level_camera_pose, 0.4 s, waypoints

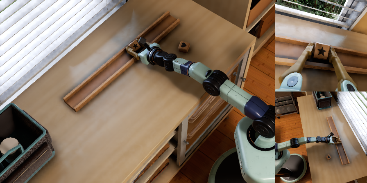R -86 1475 1158, -63 40 67, 73 0 68, 39. Camera 1510, -4 84 54, 100 5 0
R478869539437540567573500568039

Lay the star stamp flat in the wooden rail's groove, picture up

R479868539437540567573500568031
